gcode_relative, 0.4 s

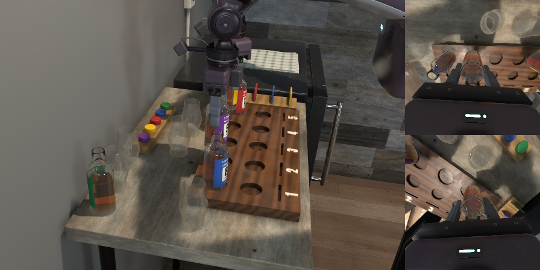R 465 -123 1008, 0 0 -100, 63 -78 0, 51. L 462 73 1004, 0 0 -100, -7 -100 0, 50. Base. Camera 351 894 1414, 15 -86 -49, -98 -19 4

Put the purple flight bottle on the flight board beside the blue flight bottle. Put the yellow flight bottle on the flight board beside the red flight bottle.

T1 G91 G1 X-11.6 Y8.6 Z-4.3 A-0.1 B0.0 C-16.3 S40.6
T2 G91 G1 X-10.1 Y0.0 Z-8.2 A0.0 B0.0 C0.0 S40.5
